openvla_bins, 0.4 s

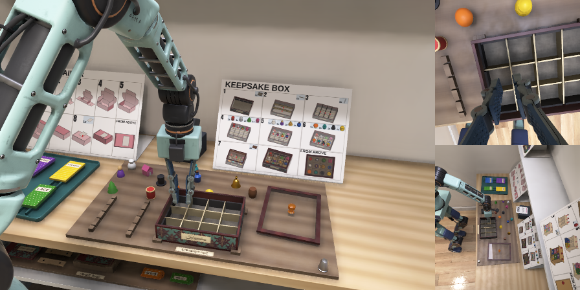R -89 125 864, -2 87 49, 100 5 -6, 20. Base. Camera 626, 2 -88 -48

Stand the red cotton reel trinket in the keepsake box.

83 101 161 129 85 105 65 128 128 128
